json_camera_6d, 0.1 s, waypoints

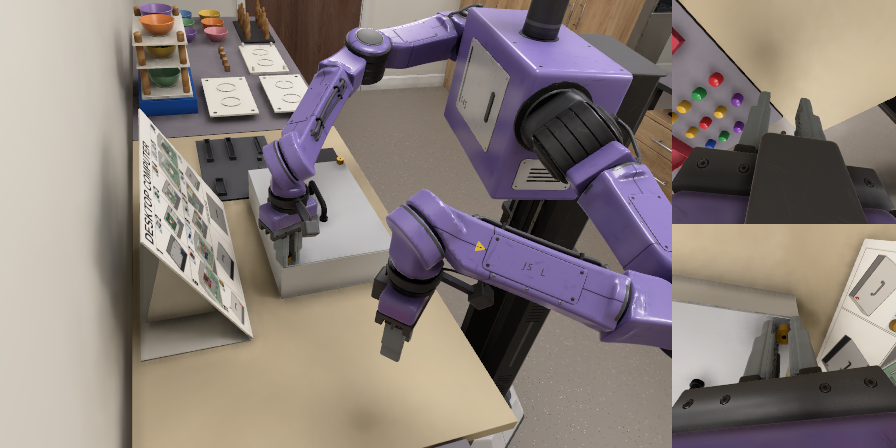R -91 59 935, -7 78 62, -78 34 -52, 16. L 87 168 712, -8 78 62, 48 -52 71, 30. Base. Camera 740, 8 -78 -62
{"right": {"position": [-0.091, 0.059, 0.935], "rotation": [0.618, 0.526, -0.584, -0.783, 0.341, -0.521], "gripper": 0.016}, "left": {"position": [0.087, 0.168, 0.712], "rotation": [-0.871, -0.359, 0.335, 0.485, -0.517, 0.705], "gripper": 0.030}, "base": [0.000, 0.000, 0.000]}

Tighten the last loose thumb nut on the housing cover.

{"right": {"position": [-0.092, 0.059, 0.934], "rotation": [0.628, 0.523, -0.576, -0.774, 0.349, -0.528], "gripper": 0.021}, "left": {"position": [0.087, 0.168, 0.713], "rotation": [-0.867, -0.363, 0.342, 0.492, -0.514, 0.702], "gripper": 0.030}, "base": [0.000, 0.000, 0.000]}
